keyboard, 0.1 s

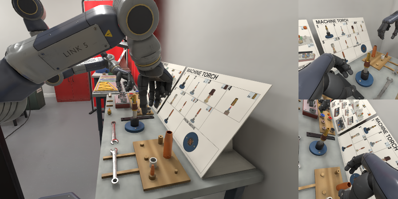R 6 145 379, -1 100 0, 42 0 91, 47, tips 15 16 125, 24 78 126, 6 78 126, -10 40 66, -22 39 59. L -124 180 701, 3 74 -67, -97 20 17, 25, tips 15 -27 124, 23 -67 126, 6 -67 126, -10 -40 66, -21 -40 59. Base. Camera 328, 1 32 95, 100 -4 0

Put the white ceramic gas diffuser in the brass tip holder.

L> d1 r1 w2
